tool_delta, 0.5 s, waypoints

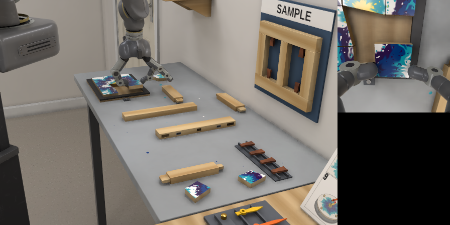R -123 493 1396, -3 99 12, 93 -2 37, 44, tips 0 -36 159, 30 125 157, 0 31 161, -30 126 155. Base. Camera 1355, 0 40 92, 100 0 0

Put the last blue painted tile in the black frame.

R499500512500500499485t500512495i500500500m500483492r500500500 B500500500
